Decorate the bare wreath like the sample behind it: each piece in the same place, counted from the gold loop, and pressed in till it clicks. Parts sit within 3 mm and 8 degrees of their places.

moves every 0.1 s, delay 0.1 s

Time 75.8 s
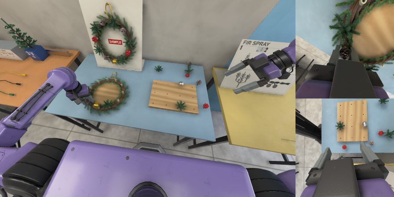C559 R594587324442582501502500600094e632553241 L411633323500600501592500538033e371593251

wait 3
L499501500
L499501499
L499500499
L500499499
L500498499
hold
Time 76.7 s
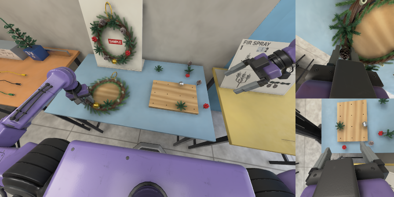C559 R594587324443582501502500600094e632553240 L411632323500600500592500538033e371593250

hold
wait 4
L500500499
hold
hold
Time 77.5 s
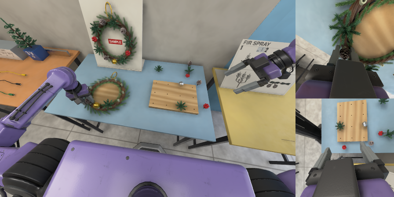C559 R594587324443582501502500600094e633553240 L411632323500600500592500538033e371592251

hold
L500499500500500500514
L500499500500500500510
hold
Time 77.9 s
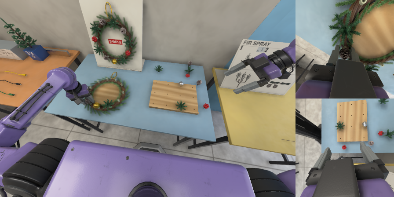C559 R594587324443582501502500600094e633553240 L411633323500600500592500538047e371593250

hold
hold
hold
L499495500
L499489500
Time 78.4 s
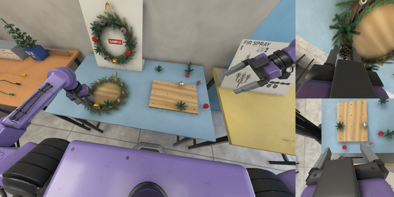C559 R594587324443582501502500600094e633553240 L411632323500600500592500538043e371592251

L499480500
L500471499
L502460499
L507451499
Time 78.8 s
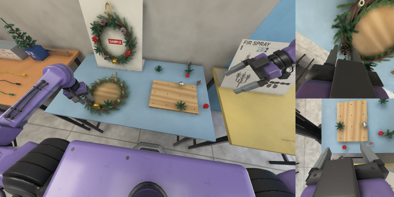C559 R594587324443582501502500600094e633553240 L411627323500600500592500539043e371590251

L519451500500503500500
L532458500499506500500
L545473500499510500500
L554486499499512500540
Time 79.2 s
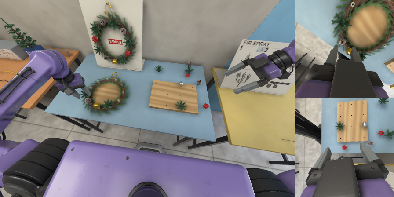C559 R594587324443582501502500600094e633553240 L416611323500600500593500536043e369579257

L559495497500513500540
L561498496500513499540
L562500496500514499511
L563501498500514499500
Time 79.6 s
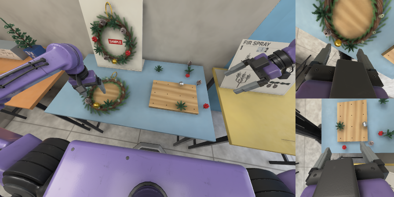C559 R594587324443582501502500600094e633553240 L435607322499600500597501523084e372561268

L563502498500514499500
L564503498501514499500
L563503499501514498500
L562503501500514498500e546473539
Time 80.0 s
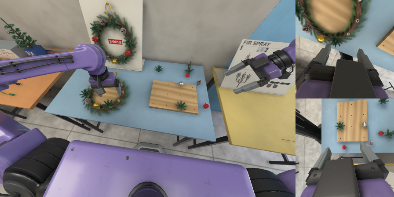C559 R594587324443582501502500600094e633553240 L455608322499600500600501507087e383544281

L562503501500514498500
L563503500500513499500e551484536
L563503498500513499500
L562503497500514499500
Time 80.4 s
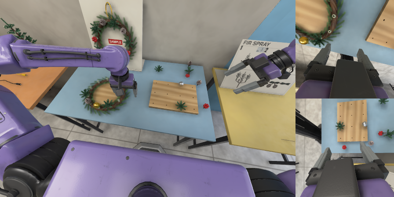C559 R594587324443582501502500600094e633553240 L476609322499600500600501491087e400535294

L561503497500514498500e553496526
L561502498501514498500
L561501499501514498500e554503521
L561501499501514499500
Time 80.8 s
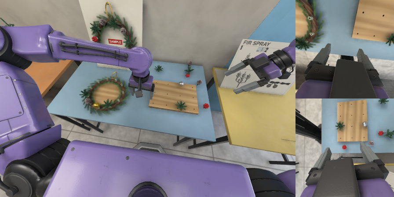C559 R594587324443582501502500600094e633553240 L496609321499600499597501476087e418532303

L562502497500513499500e556507515
L562503496500513499500
L562503496500513499500e556512508
L561503497501513499500
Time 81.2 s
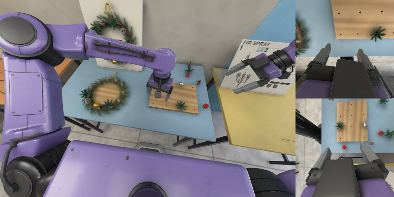C559 R594587324443582501502500600094e633553240 L517610320499600499592501461087e437534309

L561504497501511499500
L561507498501508499500e556517498
L556517499
L549528500
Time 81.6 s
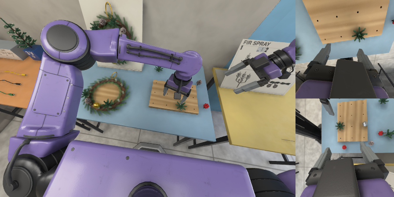C559 R594587324443582501502500600094e633553240 L537611318499600499586501449086e456538309

L535541501
L522548501e524530501
L510547501
L503542502
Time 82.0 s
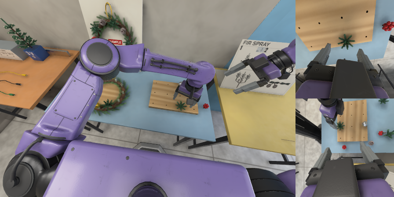C559 R594588324443582501502500600094e632553240 L551623318499600499585501448086e470547308

L499532502
L498522502
L499511501
hold
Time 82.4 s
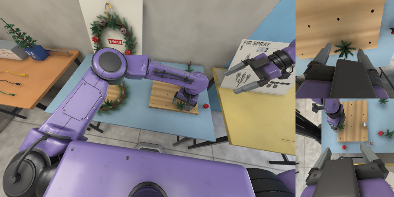C559 R594587324443582501502500600094e633553240 L551635318499600500585500448086e473553309

hold
hold
hold
L500500500500500500492
hold
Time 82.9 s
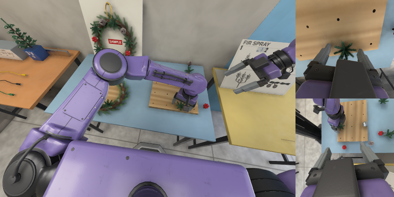C559 R594587324443582501502500600094e633553240 L551636318500600500585500448086e473553309

hold
L500500500500500500492
hold
L499500500500500500492
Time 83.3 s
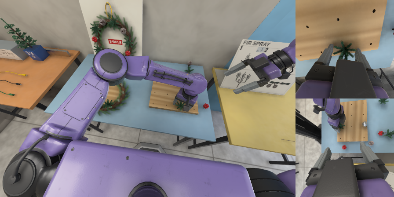C559 R594587324443582501502500600094e632553240 L551636318500600500585500448072e473553309

hold
L499500500500500500492
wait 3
L499496500
L499490500
L499480501500500500500e496493500
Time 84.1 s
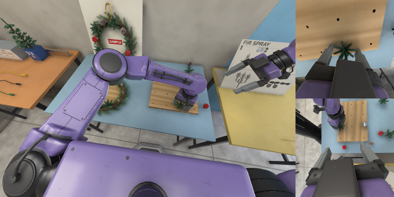C559 R594587324443582501502500600094e632553240 L551636318500600500585500448071e473553309

L499471501
L499458500
L497449500e491477496
L487449504500501500500
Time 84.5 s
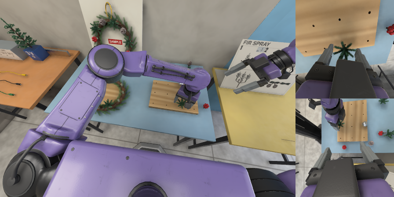C559 R594587324443582501502500600094e633553240 L551627319500600500585500448071e471549309

L474457509500502500500
L459472515
L449485518499502500500e451489509
L443495520499502501500
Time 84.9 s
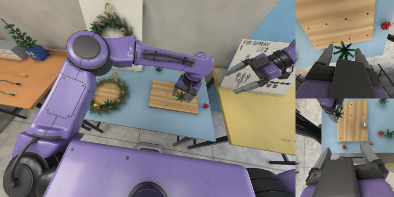C559 R594587324442582501502500600094e632553240 L544612321501600501585500447071e462541309

L441500520499503501500e445500509
L440502520
L440502520500503501500
L440501520e446503499
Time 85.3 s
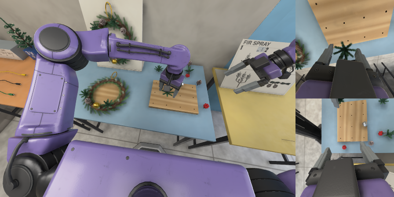C559 R594587324442582501502500600094e632553240 L525611328501600500583499444071e444539312

L440500520500502501500
L440501520499502501500
L440501520499503501500e450509491
L442501520
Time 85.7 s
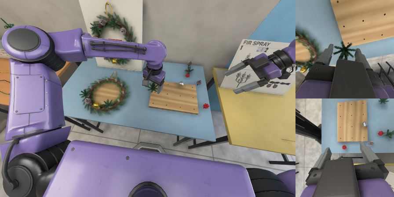C559 R594587324442582501502500600094e633553240 L506611334500600500582500442071e426540311

L443500520500502501500
L443500520500502500500e457511486
L443499519500503500500
L442499519
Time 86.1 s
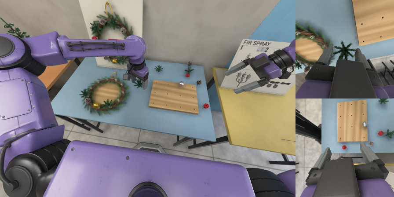C559 R594587324443582501502500600094e633553240 L487610341500600500580500440071e411543307

L442500519500502501500e464513482
L441500519500502501500
L441500520500502501500
L441501520500502501500e472515481
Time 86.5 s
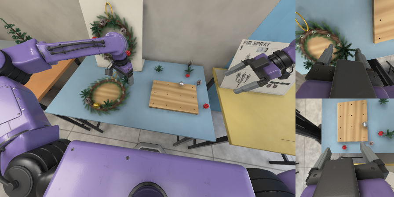C559 R594587324442582501502500600094e633553240 L468611347501600500578499438071e398548300

L442502520500502501500
L442503520500502501500
L442502520500503501500
L442501519
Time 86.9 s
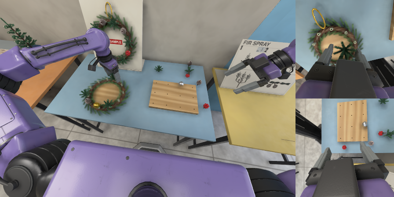C559 R594587324443582501502500600094e633553240 L448611354500600500577500436071e389552294

L442500519500502500500e485512487
L443500519500502500500
L444502519
L449513517
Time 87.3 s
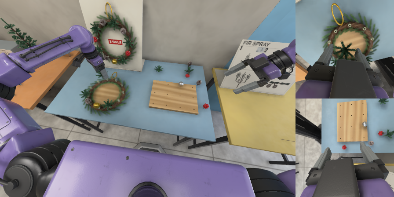C559 R594588324443582501502500600094e633553240 L429611361501600499575499434071e384557290

L457525514
L471533509
L484535505
L495528502
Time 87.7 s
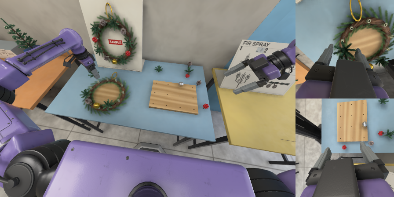C559 R594588324443582501502500600094e633553240 L414618365500600499574499433071e382560288

L499520501e499509500
hold
hold
hold
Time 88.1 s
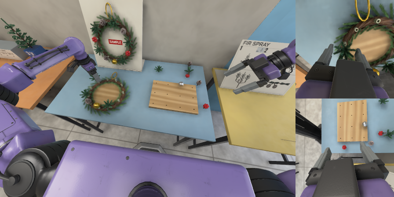C559 R594588324443582501502500600094e633553240 L412626366500600500574500433071e382562288

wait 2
L500501500
hold
L500502501
L500502501
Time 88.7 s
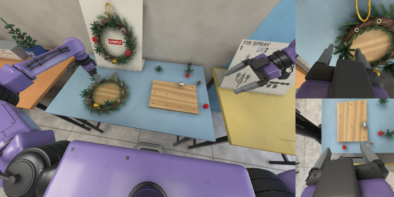C559 R594588324443582501502500600094e633553240 L412626366500600500574500433071e382563288

L500503501
L500504500
L500505500
L499505500
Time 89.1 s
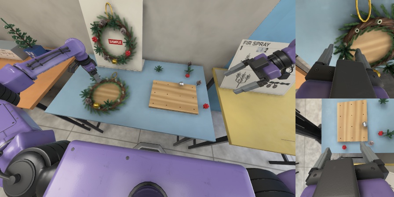C559 R594588324443582501502500600094e633553240 L412627366500600500574500433071e382563289

L500505500
L500505500
L500507500
L500507500
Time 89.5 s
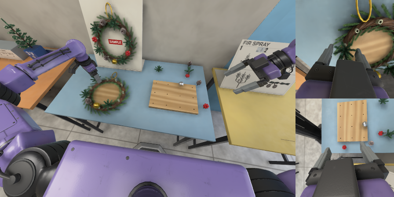C559 R594588324443582501502500600094e632553240 L412628367500600500574500433071e382563289

L500505500
hold
hold
hold
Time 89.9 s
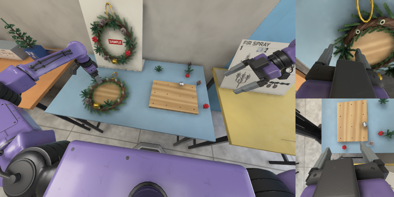C559 R594588324443582501502500600094e633553240 L412630366500600500574500433071e382564289

hold
L500502500
L500505500
L500507500
L500509500
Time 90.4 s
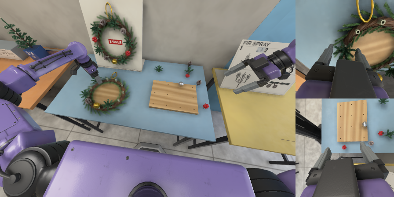C559 R594588324443582501502500600094e633553240 L412631366500600500574500433071e382564289

L499509500
L499508500
hold
hold
L499507500
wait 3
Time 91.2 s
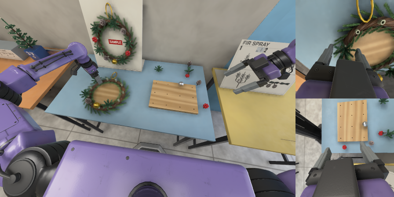C559 R594588324442582501502500600094e632553241 L412631367500600500574500433071e382564290

hold
L499503501
hold
L499502500
L500501500
hold
L500500500
hold
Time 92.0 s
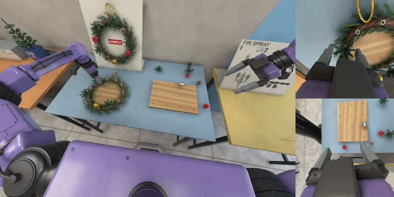C559 R594587324443582501502500600094e633553240 L413631366500600500574500433071e382564289

hold
hold
hold
hold
L500499500
hold
L500498500
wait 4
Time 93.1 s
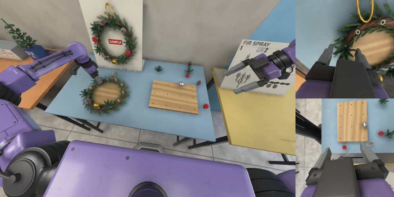C559 R594588324443582501502500600094e633553240 L413631366500600500574500433071e382563289

hold
hold
L500499500500500500514
L500499500500500500513
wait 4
R500501500500501500500 L500499500
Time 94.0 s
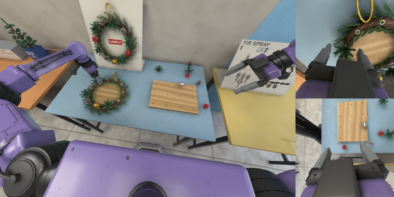C559 R594588324443582501502500600094e633553240 L412630366500600500574500433084e382563289

R499502500499503499500 L500497500
R499503499498506498500 L500493500
R498505499497509497500 L500489500
R497506498496513496500 L500484500
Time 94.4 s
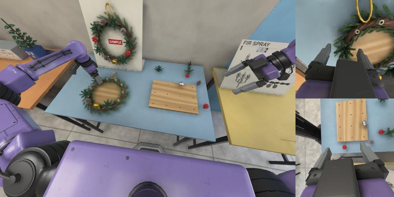C559 R594588324444583502506502600094e633553240 L412629367500600500574500433084e382563289

R497508498495516495500 L500479500
R497510497494519495500 L500476500
R497510497494519494460 L500476500500501500500
R496510497494519494460 L501476500500502498500
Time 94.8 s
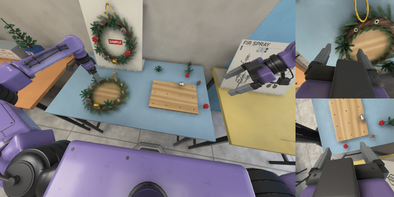C559 R593591323449586507525507597094e634555237 L412622367500600500574500433084e382561288

R496510497494519494460 L502477500501504496500
R496510498494519494486 L505477499502508493500
R497510498494519494500e502507497 L508477497504512490500
R497510497494520494500 L510478495505514489500
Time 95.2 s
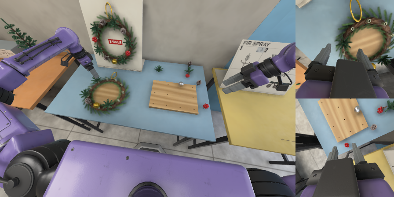C559 R592595322458590511546511588048e634556235 L413615366505600502570497429084e382560287

R497510497494520494500 L512479493505514487500
R497510497494519494500 L514481491505515487500
R497510497494519494500 L516483489504515487500
R497510497494519494500 L517486487504515487500
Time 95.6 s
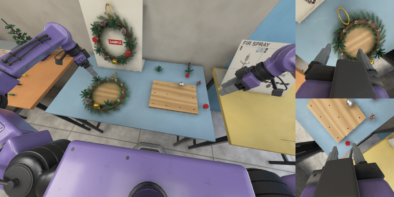C559 R591599321467593513566513574048e634558235 L418608364520598505556493418084e379560283

R498511497494519494500 L519487486504515487500
R498511497494519495500 L520489486505515487500
R498511497494519495500 L521490485505515487500
R499511497494520494500 L521491485505514487500
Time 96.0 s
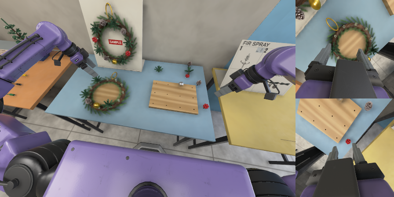C559 R590602321476596513581512557048e634556235 L424604360535593506540491409084e376562279

R499511497493519494500 L521490485505514487500
R500511497493519494500 L521491485505515487500
R500511498494519494500 L520491485504515487500
R501511498494520494500 L520491485504515487500
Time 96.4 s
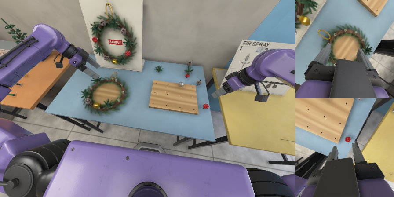C559 R590606320485598510593510536048e633552237 L431601355549587504523492403084e374564275

R501511499494519494500 L520490484504515487500
R501511498494519494500e493486512 L520490484505515487500
R501511498494519494500 L519490484505514487500
R501510498495517495500 L517491486504513488500
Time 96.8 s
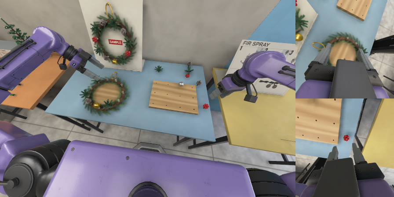C559 R590610319494600505599505514048e631547241 L438598349562579499504495400084e373565273

R502509499496514496500 L515492489503511490500
R501506500497510497500 L511494492502508493500
R501504500498506498500 L507496494502505496500
R500502500499503499500
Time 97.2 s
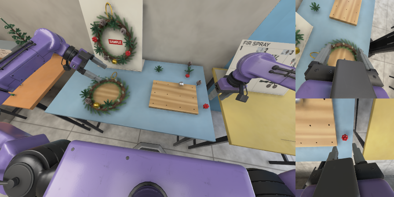C559 R591612319499600501600501498048e628543244 L442595346569572494492499400084e373566272

L501499498500501499500
hold
hold
hold
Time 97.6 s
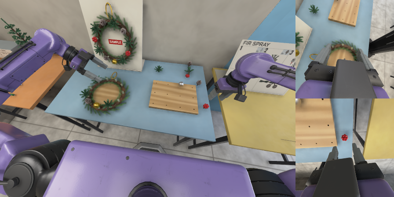C559 R591613319500600500600500496048e628542245 L443594345570571493490500400084e373566272

R500511500
R499523500
R500540500500501500500e503513509
R500551499
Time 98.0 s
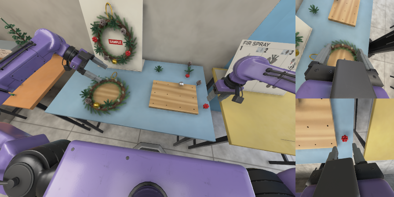C559 R591617319500600500600500496048e628542246 L443594345570571493490499400084e373566272

R501556499
R501553499
R501542499
R500529500
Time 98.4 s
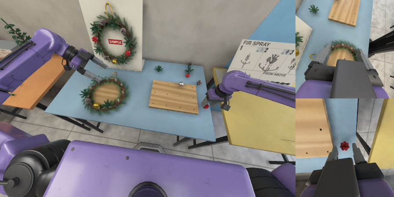C559 R591635319500600500600500495048e628547250 L443594345570571493490499400084e373566272

R500515500
Re502505501
R500502500
hold
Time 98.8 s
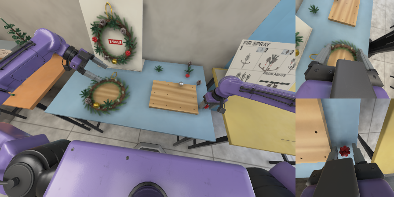C559 R591640319500600500600500495048e628549253 L443594345570571493490499400084e373566272

hold
R500500500500500500492
hold
R500500500500500500492
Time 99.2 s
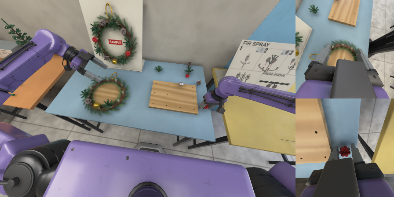C559 R591641319500600500600500495040e629550253 L443595345570571493490499400084e373566272

hold
R500500500500500500492
hold
R500500500500500500492
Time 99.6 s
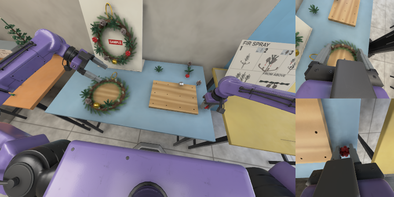C559 R591641319500600500600500495029e629550253 L443595345570571493490499400084e373566272

hold
R500500500500500500492
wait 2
R500495500e501505495 Le500506500
R500490500
R499480500
R499470500500501500500
R498458499499505500500
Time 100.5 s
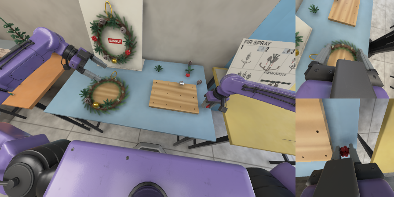C559 R591636319500600500600500495029e629549251 L443593345570571493490499400084e373566272

R495450499499509500500
R485447498499514500500e493477493
R473452496500517500500
R458464495500518500500
